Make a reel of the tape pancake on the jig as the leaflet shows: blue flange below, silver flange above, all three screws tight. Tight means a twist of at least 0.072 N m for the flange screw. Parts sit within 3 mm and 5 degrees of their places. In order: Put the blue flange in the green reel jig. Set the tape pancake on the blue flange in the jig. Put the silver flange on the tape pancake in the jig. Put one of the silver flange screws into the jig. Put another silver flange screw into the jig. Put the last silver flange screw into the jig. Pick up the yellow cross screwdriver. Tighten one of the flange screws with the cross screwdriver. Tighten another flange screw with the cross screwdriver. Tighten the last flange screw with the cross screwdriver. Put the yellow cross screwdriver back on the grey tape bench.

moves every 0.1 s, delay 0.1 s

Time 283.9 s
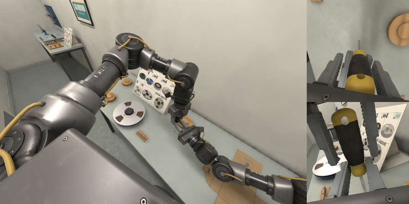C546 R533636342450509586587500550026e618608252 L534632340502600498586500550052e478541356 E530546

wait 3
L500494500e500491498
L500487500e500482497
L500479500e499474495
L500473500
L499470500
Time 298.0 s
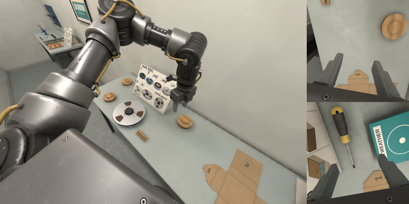C546 R673650215500600500429500430070e647555167 L533606341502600498586500550052e474517351 E530546

hold
hold
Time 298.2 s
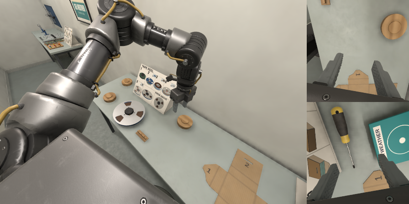C546 R673650215500600500429500430070e647555167 L533606341502600498586500550052e474517351 E530546

done
